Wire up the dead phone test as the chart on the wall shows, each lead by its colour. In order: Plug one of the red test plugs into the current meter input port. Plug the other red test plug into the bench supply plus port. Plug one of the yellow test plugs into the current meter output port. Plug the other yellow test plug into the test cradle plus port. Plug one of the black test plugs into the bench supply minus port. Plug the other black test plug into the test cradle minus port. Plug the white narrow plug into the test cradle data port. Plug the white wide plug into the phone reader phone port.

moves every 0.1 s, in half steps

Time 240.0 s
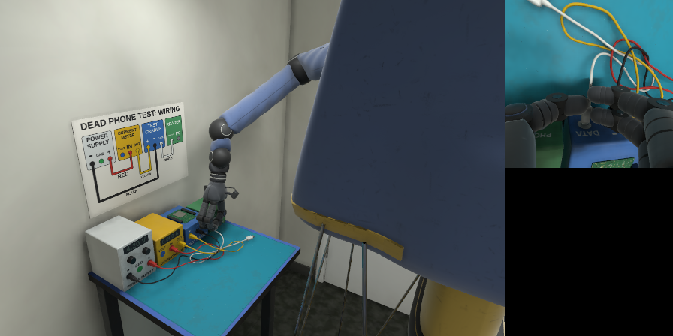C520 R470654501489596475459473413000t500488659i515508658m485513661e554517579

R489498504
hold
R490496502
hold
hold
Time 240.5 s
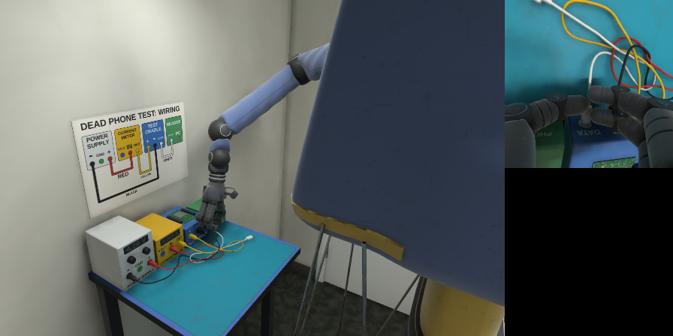C520 R469654501489596475459473413000t500488659i515508658m485513661e553517578

R491494500
hold
R488494501
R488492501
R487492501
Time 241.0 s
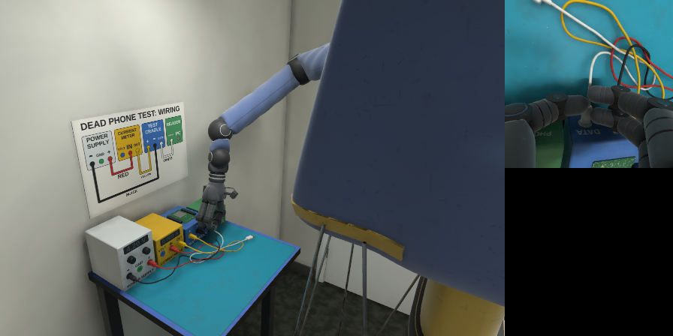C520 R469654501489596475459473413000t500488659i515508658m485513661e553517578

hold
R486494502
hold
hold
R490494502
R493494501t500503498i500500501m500495498
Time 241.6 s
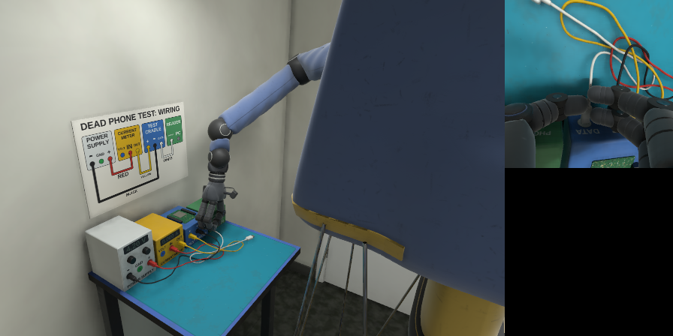C520 R469654501489596475458473413000t500488659i515508658m485513661e553517578

R496494500i500501501
R498494499
R499494497
R502494495
R505496494
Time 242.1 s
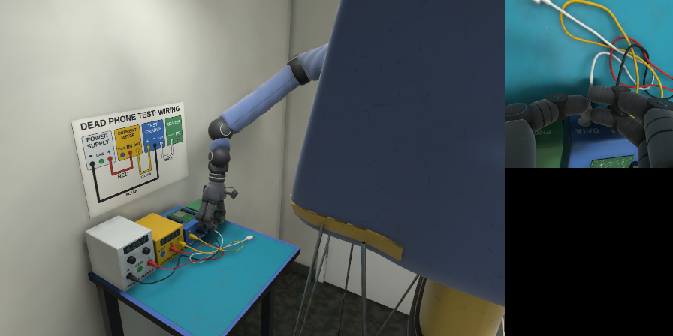C520 R469654501489596475459473413000t500488658i515508659m485513661e554517579

Rt500501499i500501500m500496498
R504498495
hold
hold
Rt500501500
hold
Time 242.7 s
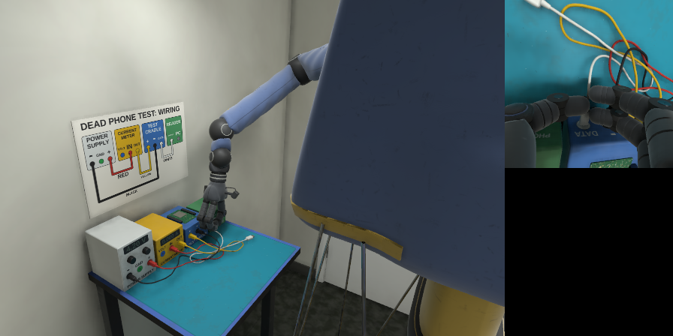C520 R470654500489596475459473413000t500489657i515509659m485511661e554517579

R501496498t500498501i500502501m500499499
Rt500494501i500505501m500503499
R501496498t500492501i500507501m500505499
Ri500506500m500505499
hold
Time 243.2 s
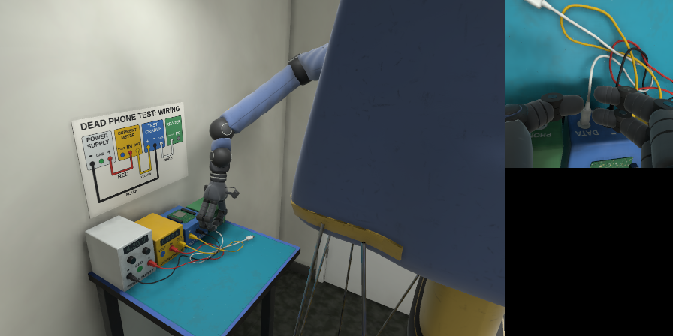C520 R470653500489596475459473413011t500482658i515516660m485516660e555517579

Rm500502500
hold
R499496497t500499500i500501500
R501490498
R504484500t500498500i500502500m500502500
R507480499
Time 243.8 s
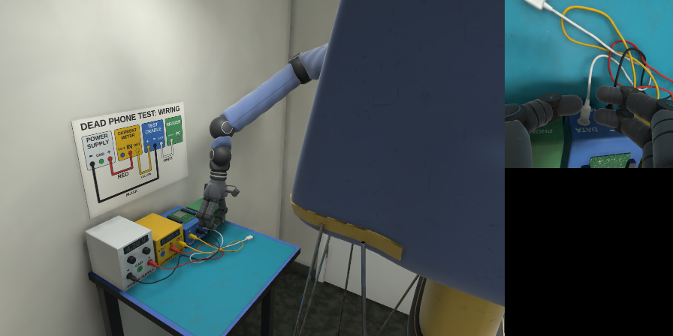C520 R470652501488596475459473413015t500481658i515518660m485517660e555516579

R509480495i500501500m500501500
R506486496
hold
hold
hold
R502496496t500497500i500503500m500504500
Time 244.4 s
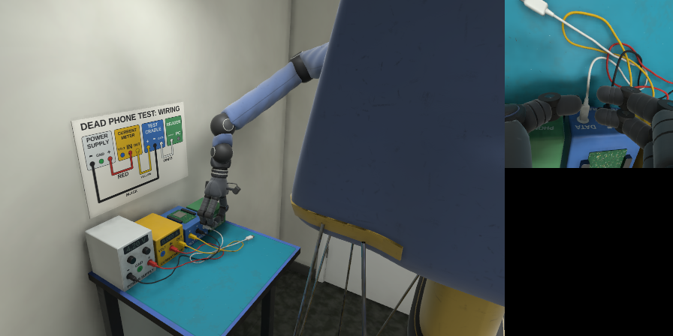C520 R471649501488596475459473413017t500480658i515519660m485519660e556515580

R504496495
R505494494500506500500i500503500m500503500e504496502
R505492494500514500500
R507490494503520499500
R512490492503522497500
